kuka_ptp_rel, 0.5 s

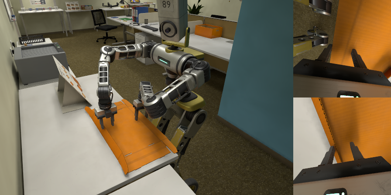R joints 94 8 -116 78 -81 66 -23, 472 -14 40, 1 0 -100, -100 0 -1, 49. L joints 73 9 -106 121 -122 87 26, 253 -15 11, 14 0 -99, 99 0 14, 61. Torso joints 379. Base. Camera 741 861 727, -45 -74 -50, -86 52 0

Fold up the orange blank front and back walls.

R: PTP_REL {A1 -4.35, A2 -2.62, A3 0.78, A4 -9.34, A5 2.72, A6 2.21, A7 -6.86}
R: GRIP(39.6)
L: PTP_REL {A1 0.32, A2 0.09, A3 0.30, A4 -1.74, A5 0.79, A6 -0.50, A7 -1.79}
L: GRIP(59.8)
